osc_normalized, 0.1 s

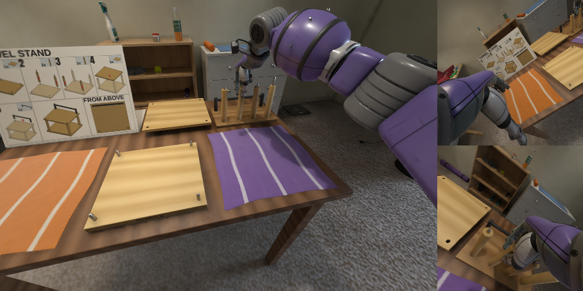R 766 -216 126, 0 0 -100, 100 0 0, 10, tips 15 33 123, 26 55 125, 3 60 125, -10 40 61. L 343 422 292, 0 0 -100, -100 0 0, 96, tips 15 12 123, 21 -106 124, 4 -106 125, -13 -107 122. Base. Head -12 40. Camera 227 -18 348, 75 -16 -64, -21 -98 0

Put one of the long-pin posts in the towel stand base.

[-0.001, -0.001, 0.029, 0.000, 0.000, 0.000, 1.00, 0.000, 0.000, 0.000, 0.000, 0.000, 0.000, 0.000, -0.008, -0.008, 0.000, 0.003, -0.010, 0.000, 0.000, 0.000, 0.000, 0.000, 0.000, -1.00, 0.000, 0.000, 0.000, 0.000, 0.000, 0.000, 0.000, 0.000, 0.000, 0.000, 0.000, 0.000, 0.000, 0.000, 0.000, 0.000, 0.000]
